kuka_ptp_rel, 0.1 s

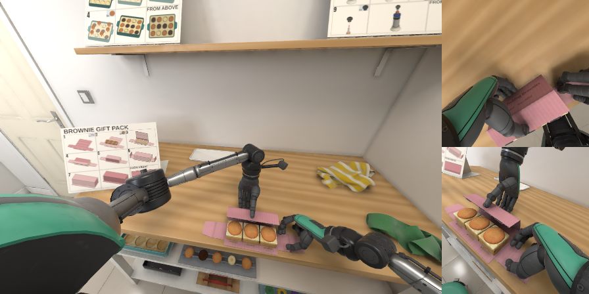R joints 48 49 -72 107 71 -35 19, 414 -22 17, -21 40 -89, 80 60 8, 29, tips 17 25 124, 23 68 125, 7 70 124, -10 40 62, -22 40 56. L joints 56 29 -59 82 69 -102 61, 434 105 46, -73 -23 -65, -62 -20 76, 75, tips 15 -2 124, 21 -91 125, 4 -91 125, -13 -92 122, -27 -93 108. Torso joints 336. Base. Head 28 30. Camera 97 42 535, 74 41 -53, 47 -88 -2

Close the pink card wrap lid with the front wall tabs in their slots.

R: GRIP(27.1)
L: PTP_REL {A1 -0.08, A2 0.08, A3 0.02, A4 0.27, A5 0.01, A6 -0.03, A7 0.16}
L: GRIP(74.3)
